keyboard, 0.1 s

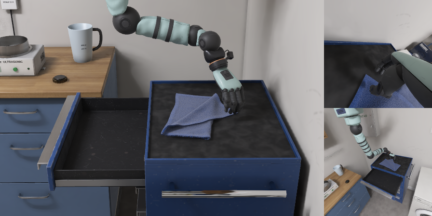R 236 716 1469, 0 100 0, 55 0 -84, 41, tips 15 19 124, 23 75 126, 5 75 125, -13 74 122, -34 75 109. Base. Camera 1710, 0 44 90, 100 1 0

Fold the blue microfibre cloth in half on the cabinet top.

> d1 f4
